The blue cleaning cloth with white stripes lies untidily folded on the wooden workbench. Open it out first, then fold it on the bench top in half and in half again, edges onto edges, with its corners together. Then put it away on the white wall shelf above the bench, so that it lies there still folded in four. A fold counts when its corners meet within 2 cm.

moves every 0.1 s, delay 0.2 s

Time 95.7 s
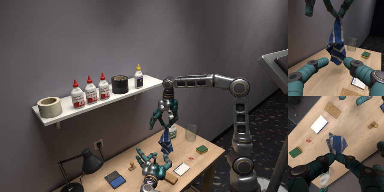C525 R543711565501600500400501502000t500483733i537624732m500510736r463625732e644613518 L527746517529510595596500470041t500536732i537336706m500467734r463336706e601746385

hold
hold
hold
hold
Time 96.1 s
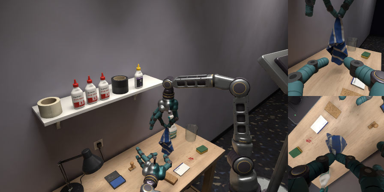C525 R543711565501600500400501502000t500483733i537624732m500510736r463625732e644613518 L527746517529510595596500470041t500536732i537336706m500467734r463336706e601746385

hold
hold
hold
hold
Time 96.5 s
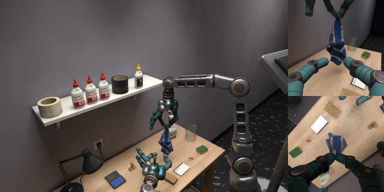C525 R543711565501600500400501502000t500483733i537624732m500510736r463625732e644613518 L527746517529510595596500470041t500536732i537336706m500467734r463336706e601746385

hold
hold
hold
hold
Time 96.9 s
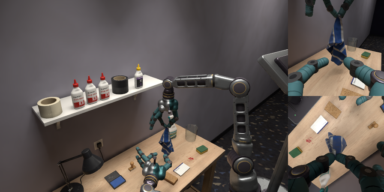C525 R543711565501600500400501502000t500483733i537624732m500510736r463625732e644613518 L527746517529510595596500470041t500536732i537336706m500467734r463336706e601746385

hold
hold
hold
hold
hold
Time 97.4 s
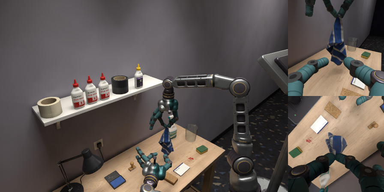C525 R543711565501600500400501502000t500483733i537624732m500510736r463625732e644613518 L527746517529510595596500470041t500536732i537336706m500467734r463336706e601746385

hold
hold
hold
hold
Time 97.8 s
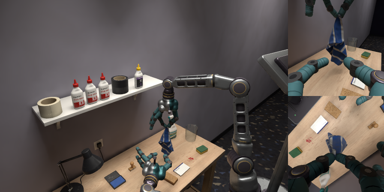C525 R543711565501600500400501502000t500483733i537624732m500510736r463625732e644613518 L527746517529510595596500470041t500536732i537336706m500467734r463336706e601746385

hold
hold
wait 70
R502498500500509501500
R502498500500518501500
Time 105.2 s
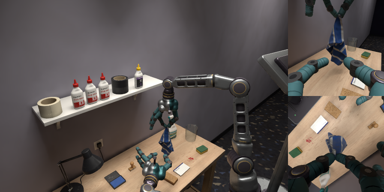C525 R543711565501600500400501502000t500483733i537624732m500510736r463625732e644613518 L527746517529510595596500470041t500536732i537336706m500467734r463336706e601746385

R503498499500522500500
R502498499500522500500
R502498499500522500500
R502498500499521500500
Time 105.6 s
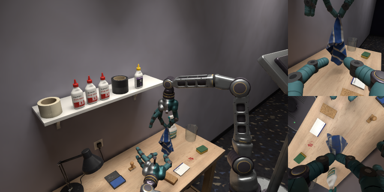C525 R543711565500600500403500523000t500483733i537624732m500510736r463625732e645613517 L527746517529510595596500470041t500536732i537336706m500467734r463336706e601746385

R502498500499521500500
R502498500500521500500
R502498500500521500500
R502498500500521501500
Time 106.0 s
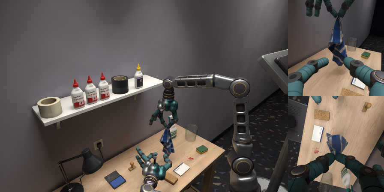C525 R543711565500600500415501553000t500483733i537624732m500510736r463625732e644612516 L527746517529510595596500470041t500536732i537336706m500467734r463336706e601746385

R502498500500521501500
R502498499500521501500
R502498499499521500500
R502498500499521500500
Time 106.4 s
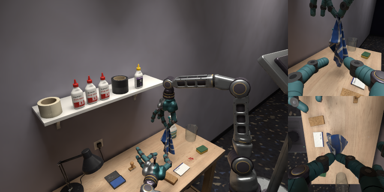C525 R543711565500600500436500577000t500483733i537624732m500510736r463625732e644612515 L527746517529510595596500470041t500536732i537336706m500467734r463336706e601746385

R501499500500521500500
R502498500500521501500
R502498499500521501500
R502498500500522501500
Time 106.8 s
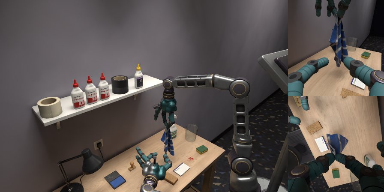C525 R543711565500600500464500593000t500483733i537624732m500510736r463625732e643612514 L527746517529510595596500470041t500536732i537336706m500467734r463336706e601746385

R502498500500522500500
R501498500499521500500
R502498500500521500500
R502498500500519500500
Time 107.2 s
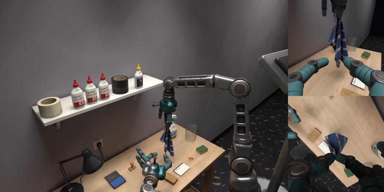C525 R543711565500600500497500600000t500483733i537624732m500510736r463625732e643612513 L527746517529510595596500470041t500536732i537336706m500467734r463336706e601746385

R502498499500512501500
hold
hold
R502498500
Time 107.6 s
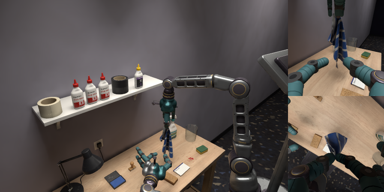C525 R543711565500600500523500597000t500483733i537624732m500510736r463625732e642612512 L527746517529510595596500470041t500536732i537336706m500467734r463336706e601746385

R502498500500500500500
hold
hold
hold
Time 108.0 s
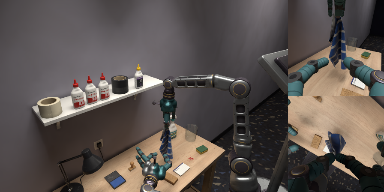C525 R543711565500600500524500597000t500483733i537624732m500510736r463625732e642611512 L527746517529510595596500470041t500536732i537336706m500467734r463336706e601746385

hold
hold
hold
R502498500500501500500
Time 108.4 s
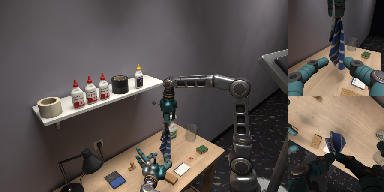C525 R543711565500600500524500597000t500483733i537624732m500510736r463625732e642612512 L527746517529510595596500470041t500536732i537336706m500467734r463336706e601746385

hold
hold
hold
hold
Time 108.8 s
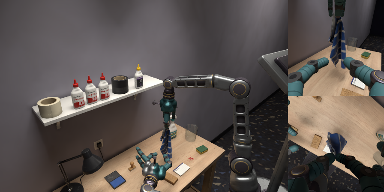C525 R543711565500600500524500597000t500483733i537624732m500510736r463625732e642612512 L527746517529510595596500470041t500536732i537336706m500467734r463336706e601746385

hold
hold
hold
hold
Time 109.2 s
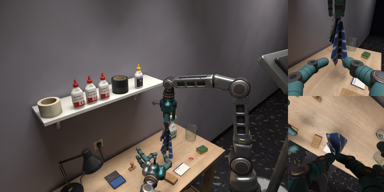C525 R543711565500600500524500597000t500483733i537624732m500510736r463625732e642612512 L527746517529510595596500470041t500536732i537336706m500467734r463336706e601746385

hold
hold
hold
hold
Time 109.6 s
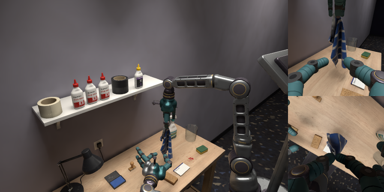C525 R543711565500600500524500597000t500483733i537624732m500510736r463625732e642612512 L527746517529510595596500470041t500536732i537336706m500467734r463336706e601746385

hold
hold
hold
hold
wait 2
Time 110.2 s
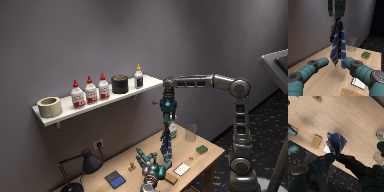C525 R543711565500600500524500597000t500483733i537624732m500510736r463625732e642612512 L527746517529510595596500470041t500536732i537336706m500467734r463336706e601746385

hold
hold
hold
hold
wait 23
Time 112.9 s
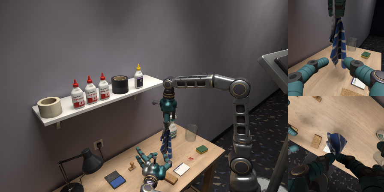C525 R543711565500600500524500597000t500483733i537624732m500510736r463625732e642612512 L527746517529510595596500470041t500536732i537336706m500467734r463336706e601746385

hold
hold
hold
hold
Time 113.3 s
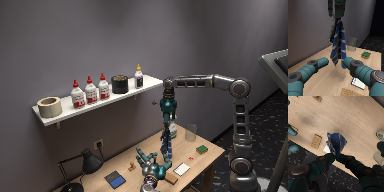C525 R543711565500600500524500597000t500483733i537624732m500510736r463625732e642612512 L527746517529510595596500470041t500536732i537336706m500467734r463336706e601746385

hold
hold
hold
hold
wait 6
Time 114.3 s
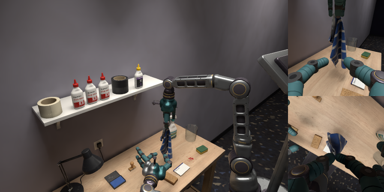C525 R543711565500600500524500597000t500483733i537624732m500510736r463625732e642612512 L527746517529510595596500470041t500536732i537336706m500467734r463336706e601746385

hold
hold
hold
hold
